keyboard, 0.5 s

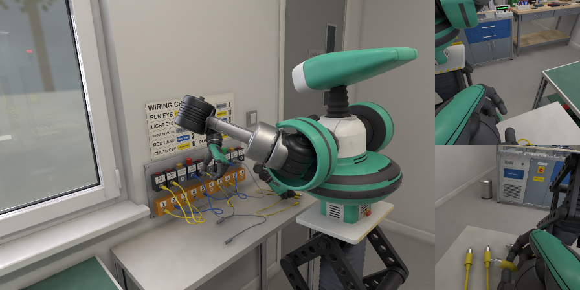R 338 642 1271, 42 85 32, 60 0 -80, 2, tips 18 34 106, 19 58 108, 7 44 64, -10 42 57, -22 42 52. L -56 387 929, -45 84 -29, -65 -9 75, 13, tips 18 -27 106, 17 -67 107, 7 -43 74, -10 -40 66, -21 -39 59. Base. Camera 666, -1 27 96, 100 5 0

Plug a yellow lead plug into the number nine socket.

R> a17 r28 w3 i1 q14 j2 x2 L> x1
